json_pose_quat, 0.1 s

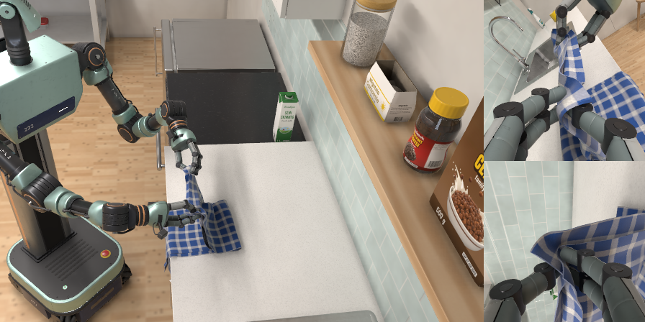R 755 29 1096, 53 81 -24, -13 -20 -97, 0, tips 0 -7 146, 12 4 148, -12 5 147. L 637 154 1103, 79 -51 -34, -59 -50 -63, 0, tips 0 6 146, 12 -6 147, -12 -5 148. Camera 1348 -702 2194, -38 62 -68, 80 59 9
{"right": {"position": [0.755, 0.029, 1.096], "rotation": [0.591, -0.755, 0.224, -0.174], "gripper": 0.000, "thumb": [0.000, -0.007, 0.146], "index": [0.012, 0.004, 0.148], "middle": [-0.012, 0.005, 0.147]}, "left": {"position": [0.637, 0.154, 1.103], "rotation": [0.046, -0.650, 0.497, -0.572], "gripper": 0.000, "thumb": [0.000, 0.006, 0.146], "index": [0.012, -0.006, 0.147], "middle": [-0.012, -0.005, 0.148]}}

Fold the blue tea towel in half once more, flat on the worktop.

{"right": {"position": [0.754, 0.028, 1.095], "thumb": [0.000, 0.012, 0.136], "index": [0.012, -0.012, 0.139], "middle": [-0.012, -0.009, 0.139]}, "left": {"position": [0.636, 0.155, 1.103], "rotation": [0.046, -0.651, 0.497, -0.572], "thumb": [0.000, -0.014, 0.136], "index": [0.012, 0.010, 0.140], "middle": [-0.012, 0.012, 0.140]}}
